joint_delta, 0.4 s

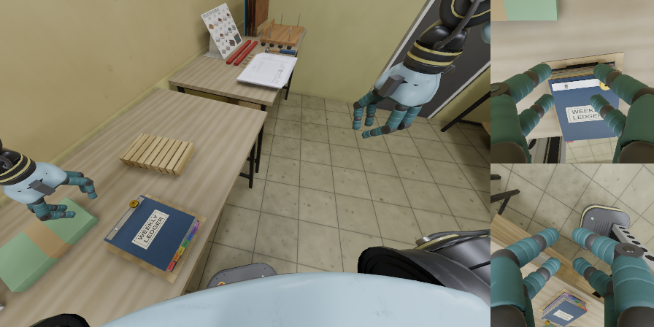R joints -15 102 42 117 -66 107 27, 358 -349 315, 0 0 -100, -99 -17 0, 12, tips 18 -21 131, 19 8 131, -19 8 131, -19 -21 131. L joints 8 102 -10 120 -80 83 -11, 374 388 170, 0 -1 -100, 78 -63 1, 41, tips 19 29 131, 19 -29 131, -19 -28 131, -19 28 131. Torso joints 729. Base. Camera 125 -13 570, 58 -11 -80, -18 -98 0

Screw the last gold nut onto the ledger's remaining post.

R500501500500500500500501i500500500m500500500r500500500 L592572411430569498574499t500500500i500500500m500500500r500500500 B500500500
